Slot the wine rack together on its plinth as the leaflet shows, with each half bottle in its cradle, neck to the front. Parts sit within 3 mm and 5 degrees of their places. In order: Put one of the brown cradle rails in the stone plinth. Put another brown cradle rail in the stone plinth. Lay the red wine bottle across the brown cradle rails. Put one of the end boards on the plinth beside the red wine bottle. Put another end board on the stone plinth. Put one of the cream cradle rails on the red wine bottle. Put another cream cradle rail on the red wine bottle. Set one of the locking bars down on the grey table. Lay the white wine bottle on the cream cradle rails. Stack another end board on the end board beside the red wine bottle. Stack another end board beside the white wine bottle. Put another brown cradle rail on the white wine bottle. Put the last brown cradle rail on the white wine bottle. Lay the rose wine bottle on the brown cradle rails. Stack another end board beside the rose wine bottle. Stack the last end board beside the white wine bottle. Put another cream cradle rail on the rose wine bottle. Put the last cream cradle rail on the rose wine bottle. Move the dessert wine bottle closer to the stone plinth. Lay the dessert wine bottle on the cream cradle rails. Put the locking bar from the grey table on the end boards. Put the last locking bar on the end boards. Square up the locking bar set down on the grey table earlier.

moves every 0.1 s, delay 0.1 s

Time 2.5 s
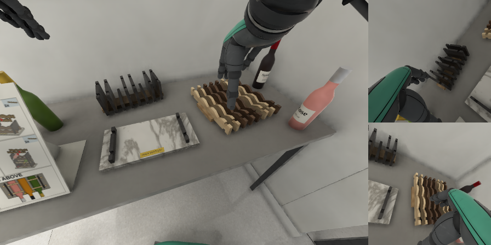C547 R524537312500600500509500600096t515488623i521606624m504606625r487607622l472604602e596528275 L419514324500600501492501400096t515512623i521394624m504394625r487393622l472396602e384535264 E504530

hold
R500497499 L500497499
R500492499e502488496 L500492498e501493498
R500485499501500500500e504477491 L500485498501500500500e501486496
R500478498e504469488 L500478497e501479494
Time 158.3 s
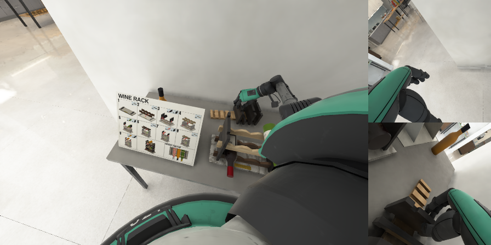C552 R589637393503597526400500510011t515534625i523559626m506560625r490540566l478539560e584566309 L368519297500600501544501410096t515512623i521394624m504394625r487393622l472396602e380540227 E473550

Rt500501500i500499500m500495500
Rt500506498i500496499m500498499
Rt501511496i499495497m500498497r500500498l501501498
Rt501515495i499493497m500496497r500500497
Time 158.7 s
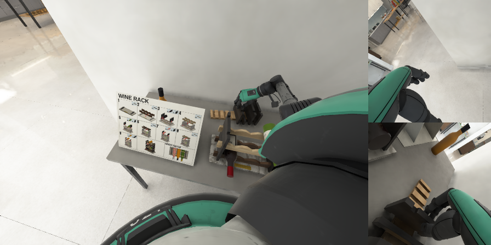C552 R589636393503597526400500510009t515534625i524558626m506558626r490540566l478539560e584566309 L368519297500600501544501410096t515512623i521394624m504394625r487393622l472396602e380540227 E473550

R500498500r500500497l501501497
R500493500t501512496r500500497
R500486500r500500497l500500498
R500480499r500500497l500500498
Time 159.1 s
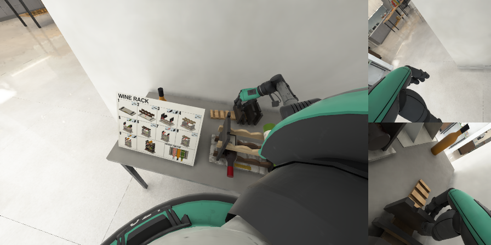C552 R589635393503597526400500510008t515536625i524558626m506559625r490540562l479540556e585566308 L368519297500600501544501410096t515512623i521394624m504394625r487393622l472396602e380540227 E473550

R500473500
R500466500m499494497r500501497l500501498
R501462500
R500461500499500500500t502512496r500501498l500501498
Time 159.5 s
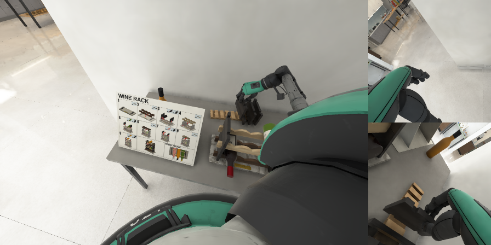C552 R589623393503596526400500510008t515536624i524558626m506558625r490541559l478541554e589567304 L368519297500600501544501410096t515512623i521394624m504394625r487393622l472396602e380540227 E473550

R500465500
R500471500r500501498l500501498
R501481499
R500491500
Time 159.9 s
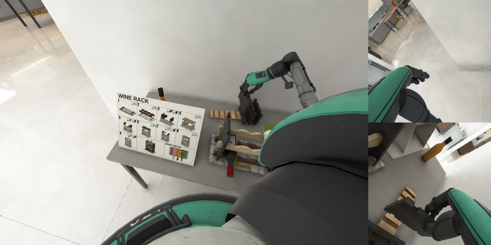C552 R589610393503597526400500510008t515536624i524558626m506558625r490542557l478542551e593565303 L368519297500600501544501410096t515512623i521394624m504394625r487393622l472396602e380540227 E473550

hold
hold
hold
R502486491
R505473482500501500500
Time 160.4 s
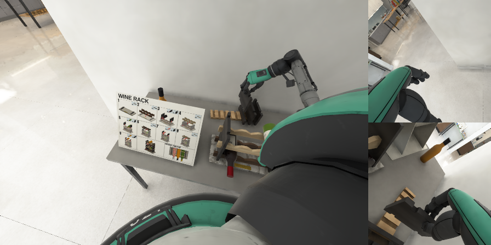C552 R589609393503597525400500510008t515536624i524558626m506558625r490542556l478542551e593564303 L368519297500600501544501410096t515512623i521394624m504394625r487393622l472396602e380540227 E473550

R508463474500502500500
R509462469500503500500
R510463465500503500500
R511468462500503501500
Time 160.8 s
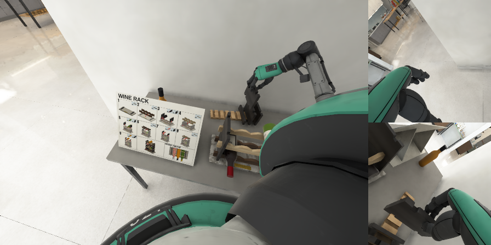C552 R592595384503597526401500512008t515536624i524558626m506558625r490542556l478542551e601565293 L368519297500600501544501410096t515512623i521394624m504394625r487393622l472396602e380540227 E473550

R511474458
R513481454499502501500e508512467
R514488451499503500500e512507459
R514493450499503500500e512504455
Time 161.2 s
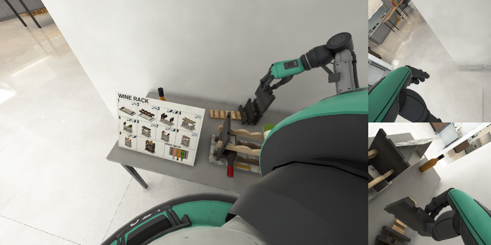C552 R596584366503596527401499516008t515536624i524558626m506558625r490542556l478542551e605570280 L368519297500600501544501410096t515512623i521394624m504394625r487393622l472396602e380540227 E473550

R514496449499502500500e511501452
R514499449499502501500e509498450
R514500450499502501500e506496449
R514500450499503501500e500497451
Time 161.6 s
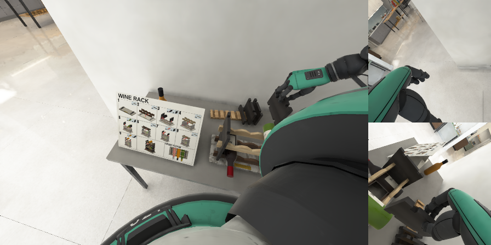C552 R602582345505596526402499520008t515536624i524558626m506558625r490542556l478542551e609571260 L368519297500600501544501410096t515512623i521394624m504394625r487393622l472396602e380539227 E473550

R514502450e494501454
R514507451499502501500e492497452
R512519459499503501500e488500456
R509530469500503500500e484505465
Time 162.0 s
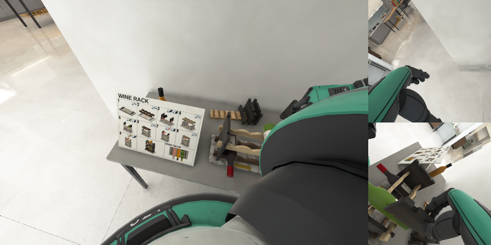C552 R607584325505596526403499523008t515536624i524558626m506558625r490542556l478542551e607571240 L368519297500600501544501410096t515512623i521394624m504394625r487393622l472396602e380540227 E473550

R504534483500502500500
R501529494499502500500
R500517499i498492497m500495498r499501500
hold
